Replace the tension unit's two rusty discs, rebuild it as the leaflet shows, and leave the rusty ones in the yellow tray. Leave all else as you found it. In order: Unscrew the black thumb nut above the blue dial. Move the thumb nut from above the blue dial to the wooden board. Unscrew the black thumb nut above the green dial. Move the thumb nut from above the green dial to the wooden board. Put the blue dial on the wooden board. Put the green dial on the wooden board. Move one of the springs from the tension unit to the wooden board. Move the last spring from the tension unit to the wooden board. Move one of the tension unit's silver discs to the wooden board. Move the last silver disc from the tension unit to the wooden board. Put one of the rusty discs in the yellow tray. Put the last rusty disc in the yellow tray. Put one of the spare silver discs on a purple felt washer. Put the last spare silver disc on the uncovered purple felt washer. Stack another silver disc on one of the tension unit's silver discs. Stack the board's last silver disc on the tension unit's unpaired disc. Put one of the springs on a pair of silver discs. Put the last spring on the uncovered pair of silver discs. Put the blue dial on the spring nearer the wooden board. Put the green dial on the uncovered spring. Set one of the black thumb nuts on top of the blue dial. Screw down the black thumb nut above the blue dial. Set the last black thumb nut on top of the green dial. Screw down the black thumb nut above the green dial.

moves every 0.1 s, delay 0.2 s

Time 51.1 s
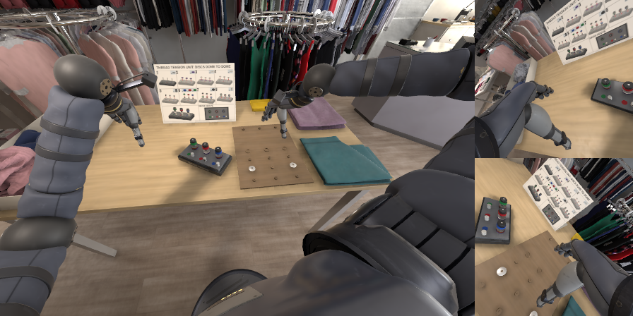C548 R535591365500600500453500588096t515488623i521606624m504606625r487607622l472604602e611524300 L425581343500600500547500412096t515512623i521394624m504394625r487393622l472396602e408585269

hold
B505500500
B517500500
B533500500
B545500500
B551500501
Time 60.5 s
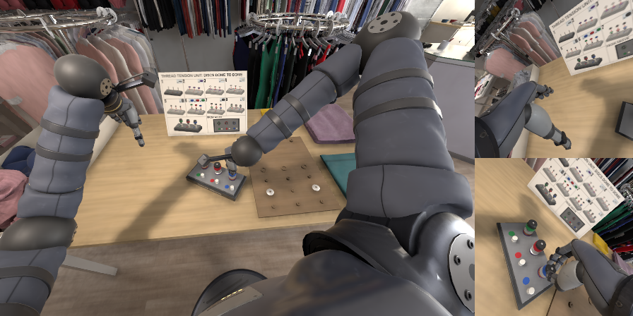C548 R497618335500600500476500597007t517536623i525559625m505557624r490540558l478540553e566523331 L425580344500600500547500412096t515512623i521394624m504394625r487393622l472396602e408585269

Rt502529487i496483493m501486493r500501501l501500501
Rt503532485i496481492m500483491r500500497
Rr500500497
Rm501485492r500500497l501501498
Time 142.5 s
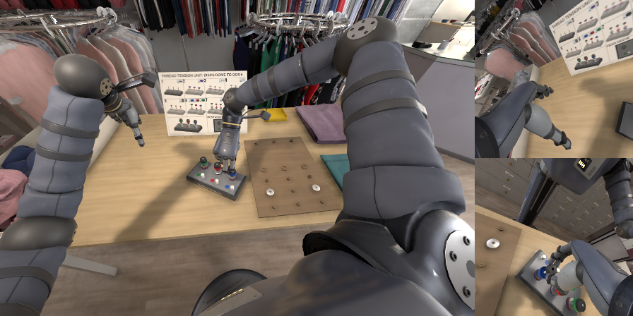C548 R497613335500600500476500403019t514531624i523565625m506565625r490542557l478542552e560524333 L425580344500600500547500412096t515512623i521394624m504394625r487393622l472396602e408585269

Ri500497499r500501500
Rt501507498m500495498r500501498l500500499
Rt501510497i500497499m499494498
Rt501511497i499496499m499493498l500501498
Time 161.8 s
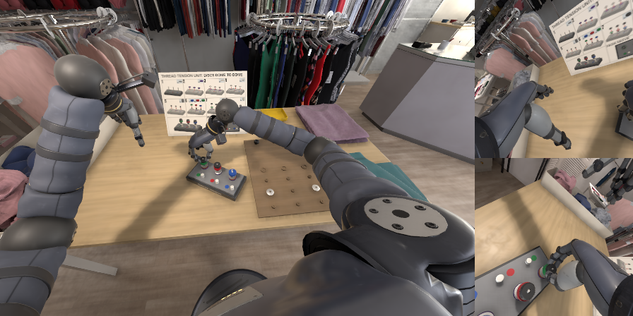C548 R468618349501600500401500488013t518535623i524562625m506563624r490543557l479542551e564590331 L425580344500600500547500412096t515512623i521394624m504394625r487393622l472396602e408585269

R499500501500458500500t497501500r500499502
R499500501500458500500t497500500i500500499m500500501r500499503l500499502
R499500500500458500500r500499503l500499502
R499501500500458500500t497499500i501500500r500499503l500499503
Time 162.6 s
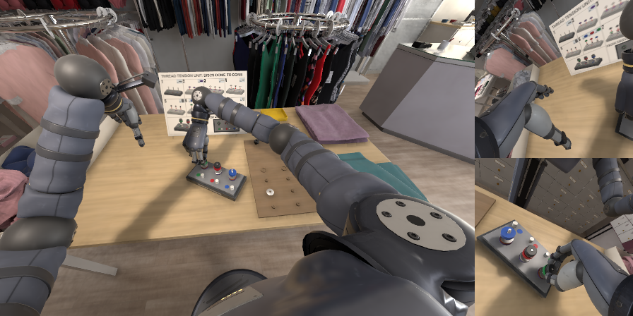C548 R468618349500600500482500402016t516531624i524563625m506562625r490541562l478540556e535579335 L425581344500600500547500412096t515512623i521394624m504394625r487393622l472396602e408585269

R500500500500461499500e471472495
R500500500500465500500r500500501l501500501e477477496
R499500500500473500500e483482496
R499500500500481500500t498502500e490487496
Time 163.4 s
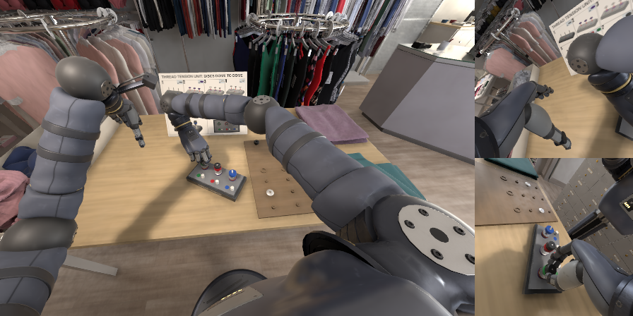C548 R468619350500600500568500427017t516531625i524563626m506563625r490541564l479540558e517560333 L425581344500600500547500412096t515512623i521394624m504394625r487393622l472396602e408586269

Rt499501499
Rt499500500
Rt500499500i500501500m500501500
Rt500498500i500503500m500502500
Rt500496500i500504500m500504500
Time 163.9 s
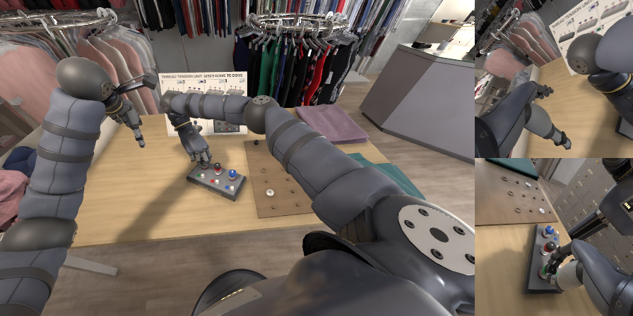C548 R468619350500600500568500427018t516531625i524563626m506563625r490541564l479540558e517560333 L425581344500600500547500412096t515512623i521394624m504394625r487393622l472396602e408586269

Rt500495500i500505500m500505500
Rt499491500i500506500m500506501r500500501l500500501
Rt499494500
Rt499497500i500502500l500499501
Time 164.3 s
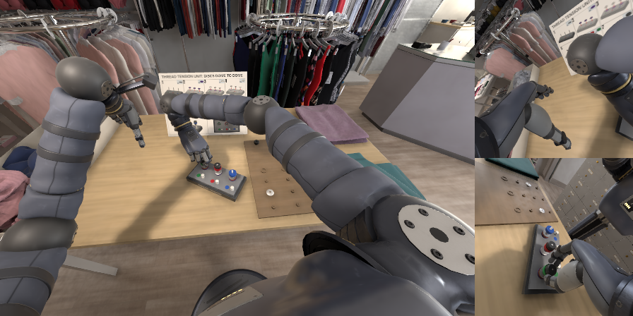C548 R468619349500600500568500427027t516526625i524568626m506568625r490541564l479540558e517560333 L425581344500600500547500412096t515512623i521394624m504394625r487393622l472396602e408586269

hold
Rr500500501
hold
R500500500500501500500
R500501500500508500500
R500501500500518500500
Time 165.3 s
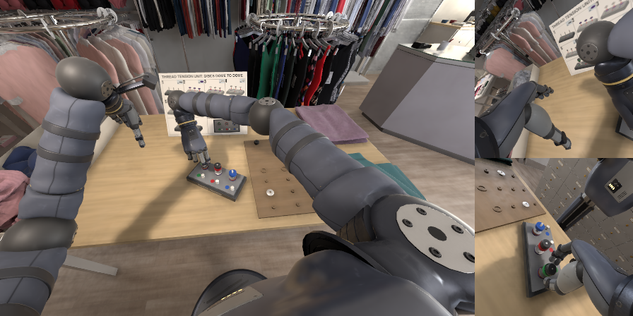C548 R468619349500600500539500408035t515522625i524572626m506571626r490541566l479539559e521562334 L425581344500600500547500412096t515512623i521394624m504394625r487393622l472396602e408586269

R501499500500551501500e553503509
R501500499500551501500e554501506
R500500499500551501500e555499502
R500499500500551501500e552495499
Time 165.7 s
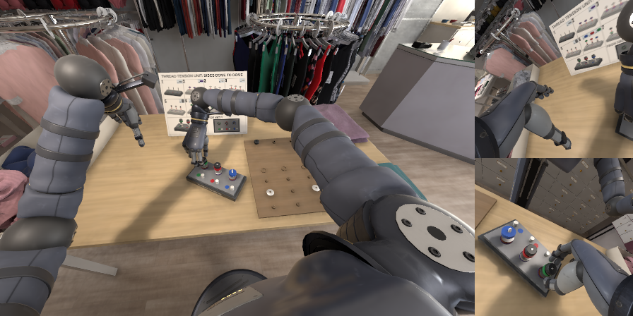C548 R468619349501600501466501406035t515522625i524572626m506571626r490541566l479539559e538562339 L425581344500600500547500412096t515512623i521394624m504394625r487393622l472396602e408585269

R500499499500550501500e545491497
R500499499500548501500e537484496
R500499499500542501500e527478495
R500499500500535501500e516476496
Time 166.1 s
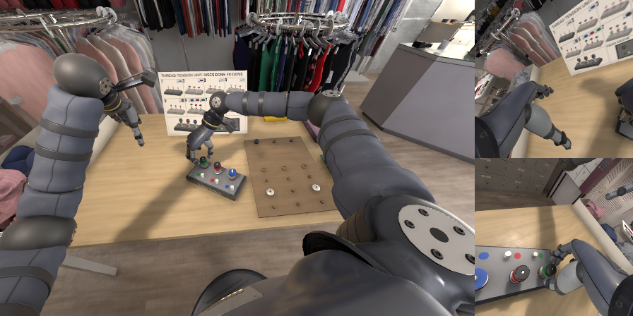C548 R468618349501600500410501456035t515522625i524571626m506571626r490541566l479539559e560559339 L425580344500600500547500412096t515512623i521394624m504394625r487393622l472396602e408585269

R500500500500532500500
R500500499500532500500
R500500499500531500500e504497499
R500500499500530500500e503515501
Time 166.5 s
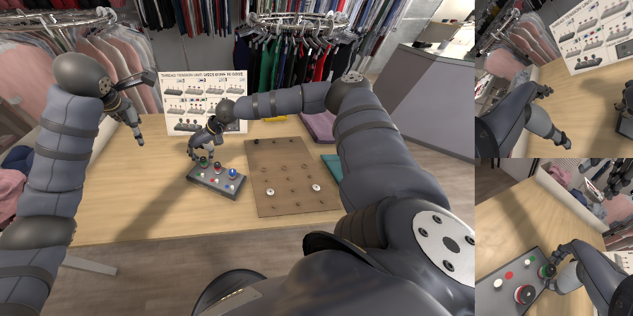C548 R468618350501600500400501509035t515522625i524571626m506571626r490541566l479539559e567549337 L425580344500600500547500412096t515512623i521394624m504394625r487393622l472396602e408585269

R500501500500534500500e500527502
R500500501501542500500e490524503 Le500501500
R500500501501547500500e478514505
R499498500501546500500e469506505 Le500501501
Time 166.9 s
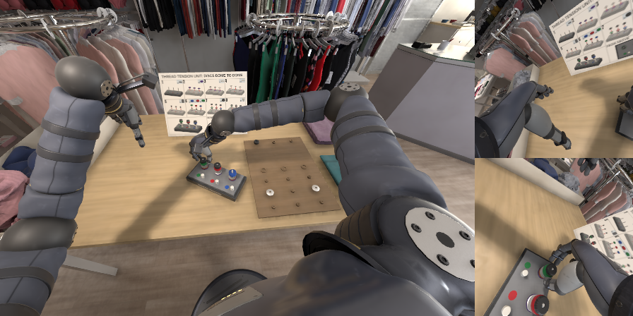C548 R468619349501600499418501557035t515522625i524571626m506571626r490541566l479539559e568554337 L425581344500600500547500412096t515512623i521394624m504394625r487393622l472396602e408585269

R499499499500541500500e467504504 Le500500499
R499500499500531500500e472502503
R500501500500520499500
R501500500500509499500
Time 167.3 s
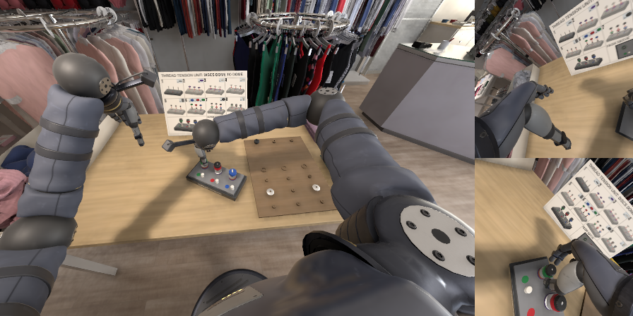C548 R468618349499600500468500595035t515522625i524571626m506571626r490541566l479539559e557558339 L425580344500600500547500412096t515512623i521394624m504394625r487393622l472396602e408585269

R500499500500503499500
hold
Rt500503500i500498500m500499500
Rt500508498i500496499m500497499r500500499
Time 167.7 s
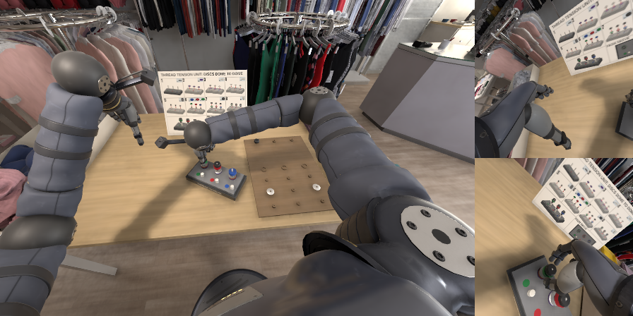C548 R468617349500600500481500598035t515522625i524571626m506571626r490541566l479539559e552557340 L425579344500600500547500412096t515512623i521394624m504394625r487393622l472396602e408584269

Rt500502500i500498500m500498500r500499500
Rt500507499i500496499m500496499r500500499
Rt500499500i500499500m500499500r500500501
Rt500504499i500498499m500498499r500500499
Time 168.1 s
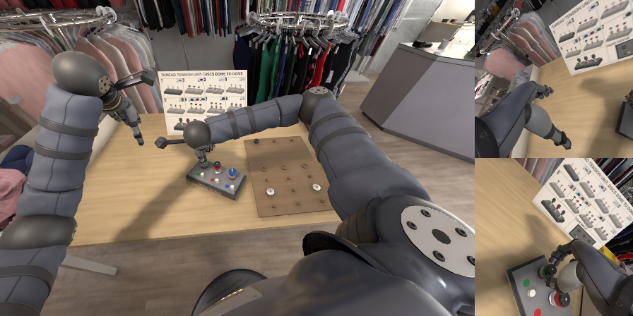C548 R468617349500600500481500598027t515526624i524569625m506569625r490540566l479539559e552557340 L425579344500600500547500412096t515512623i521394624m504394625r487393622l472396602e408584269

Rt501508498i500496499m500496499r500500497l500501498
Rt501514496i499493498m500494498l500500497
Rt501514496i499494499m500494498r500500497l501500497
Rt501514496i499494499r500500497l501500498
Rm500495499l500501498
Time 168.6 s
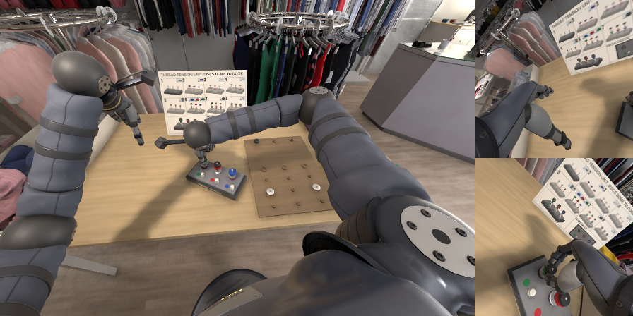C548 R468617349500600500481500598019t515530623i524564624m506564624r490540563l479539557e552557340 L425579344500600500547500412096t515512623i521394624m504394625r487393622l472396602e408585269

R500499501t502514496i499494499r500500497l500500498
R501499501500497500500t502515496l500500498
R500499501500491500500i499493498m499495498r500501497l500501498
R500499501500483500500l500501498
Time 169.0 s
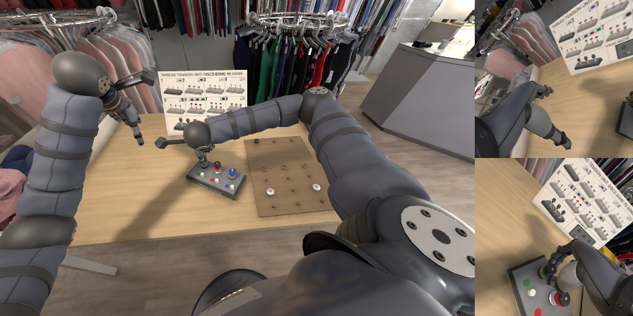C548 R468617349500600500481500598018t515530623i523564625m506563624r490540560l479540554e552557340 L425579344500600500547500412096t515512623i521394624m504394625r487393622l472396602e408585269

R501499501500474500500
R500499501500467500500t501516495r499501498l500501499e528495497
R500499500500462500500e528494496
R500499500500460501500e525495496
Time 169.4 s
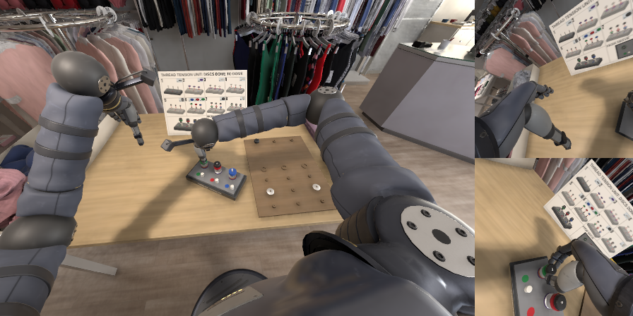C548 R468617349500600500457501590018t516530624i523564625m505562624r490541557l479540552e558557339 L425579344500600500547500412096t515512623i521394624m504394625r487393622l472396602e408585269

R500499501500459501500e521495496
R500500500500460501500e512491497 Le500499500
R500500500500463501500t499515496r500501499
R499499501500465501500
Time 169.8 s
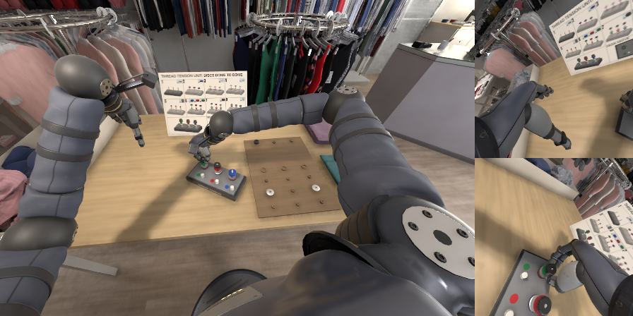C548 R468619349501600500414501551018t516531624i523564625m505562624r490542556l478541551e568556337 L425581344500600500547500412096t515512623i521394624m504394625r487393622l472396602e408586269

R499499501500466500500
R500500500500465500500
R500500500499463500500
R500500500499461500500t499512496m501497499
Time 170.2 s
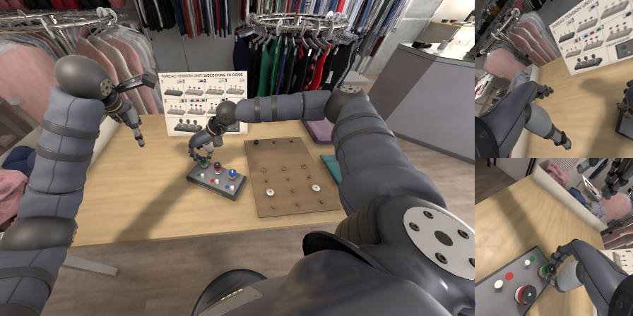C548 R468618349501600500400501499017t516531624i523564625m505563624r490543556l478541551e568556337 L425581344500600500547500412096t515512623i521394624m504394625r487393622l472396602e408585269

R499500499500460500500
R499500499500460500500t499511496e466506504
R499500499500459500500i500493498e461503503
R500500499500459500500t500512496e459502501
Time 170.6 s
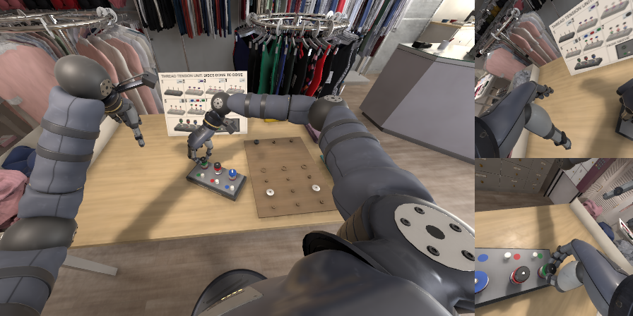C548 R468618349500600500417500445018t515531624i523564625m506563624r490543556l478541551e560563339 L425581344500600500547500412096t515512623i521394624m504394625r487393622l472396602e408585269

R500500499500459499500t501514496i499493498m500495499e457500499
R500500499500459499500e455496497
R499500499500460499500t501515496i498492498m499494498e457494494
R499500499501460499500i499492498e458494493
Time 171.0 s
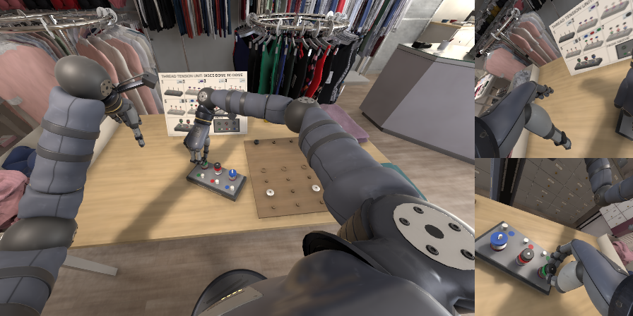C548 R468618350499600500464500407017t514531624i524564625m507563624r490543556l478541551e543563339 L425581344500600500547500412096t515512623i521394624m504394625r487393622l472396602e408585269

R500500499501461499500e463496492
R500500499501463498500t500513496m500496499e468497491
R499501499501469498500t500511497i499493498m501497499e475496492
R500501499500478499500t500510497i499494498
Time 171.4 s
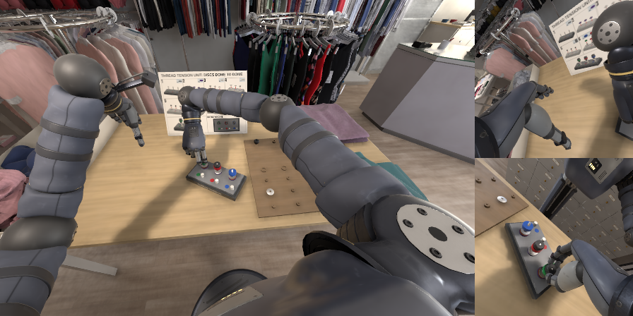C548 R468617350499600500523500403017t515531624i524564625m506562624r490543556l478541551e526561336 L425580344500600500547500412096t515512623i521394624m504394625r487393622l472396602e408585269

R500500499500487499500t500509498i499495499m500498500
R500501499501494499500t500508498
hold
Rt500507498i499496499m500499499
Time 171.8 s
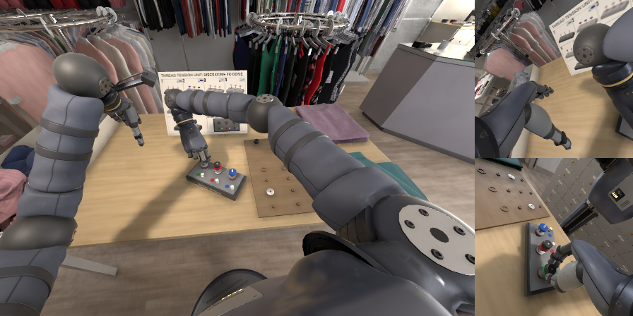C548 R468617349500600499555500417018t515531624i524564625m506563625r490543556l478541551e519559334 L425580344500600500547500412096t515512623i521394624m504394625r487393622l472396602e408585269

Rt500506498
Rt500503500i500498500m500499500
Rt500501500i501500500m500500501
Rt500499500i500502500m500502501
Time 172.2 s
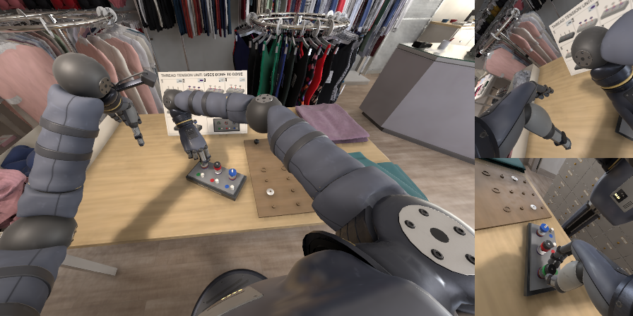C548 R468617349500600500556500417018t515530624i524564625m506563624r490543556l478541551e519559334 L425580344500600500547500412096t515512623i521394624m504394625r487393622l472396602e408585269

Rt500498500i500503500m500503500
Rt500496500i500504500m500505500
Rt500494500i500505500m500508500r500499502l500499502
Rr500499503l501497503
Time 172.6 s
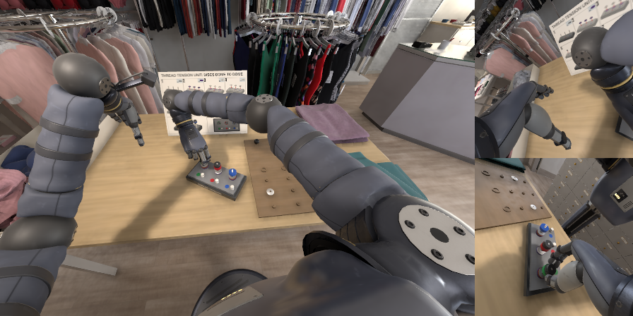C548 R468618349500600500557500417023t515528624i524566625m506565625r490543556l478541551e519559334 L425580344500600500547500412096t515512623i521394624m504394625r487393622l472396602e408585269

Rm500503500r500500505l500498505
Rr500500505
Ri500501500r500499503l500500502
Rr500500502l501500502
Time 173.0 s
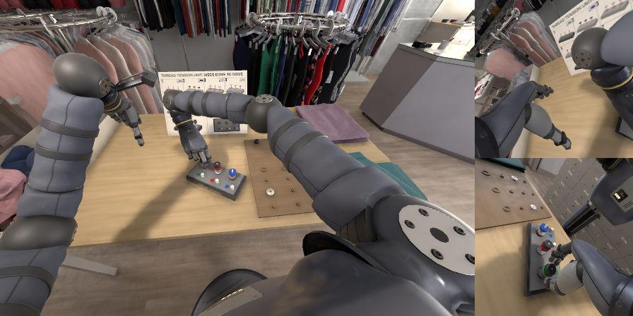C548 R468618349500600500557500417034t515522624i524571625m506571625r490542560l478539555e518559334 L425580344500600500547500412096t515512623i521394624m504394625r487393622l472396602e408585269

R500501500r500500502
R500501500500505500500r500500502
R500500500500513500500r500500502l500500502
R501500501500524500500
R501500501500534500500r500499501
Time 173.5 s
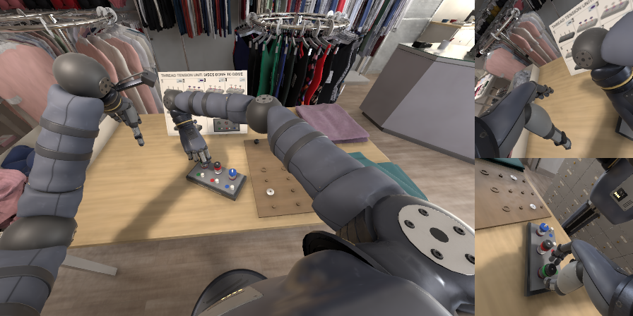C548 R468618349500600500554500416034t515522624i524571625m506571625r490541564l479539558e519560334 L425580344500600500547500412096t515512623i521394624m504394625r487393622l472396602e408585269

R501500501500542501500r500499501e535502510
R501499500500546501500e544500510
R501499500500548500500e548501508
R500499499500549501500e552501505
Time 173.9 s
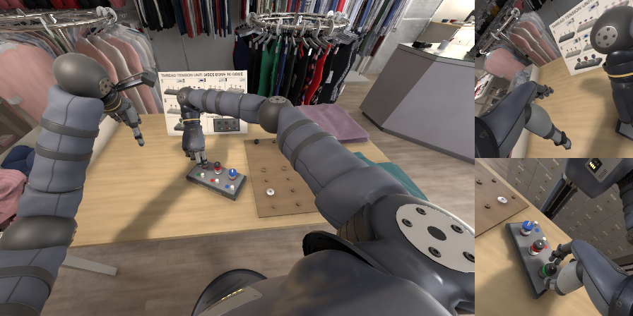C548 R468618350500600501508501400034t515522624i524571625m506571625r490541566l479539559e529562337 L425580344500600500547500412096t515512623i521394624m504394625r487393622l472396602e408585269

R500499499500549501500e552499502
R501499500500549501500e549495499
R501500500500548501500e544492497
R500499499500547501500e537485496
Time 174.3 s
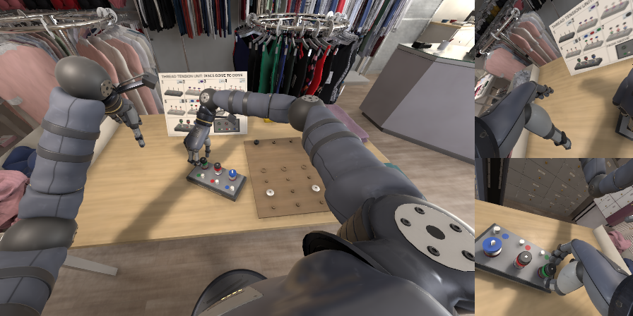C548 R468619350501600501438501421034t515522624i524571625m506571625r490540566l479539559e550562339 L425581344500600500547500412096t515512623i521394624m504394625r487393622l472396602e408586269

R500499499500543501500e528478495
R500498499500537501500e517475496
R500499499500533501500
R500500499500531500500
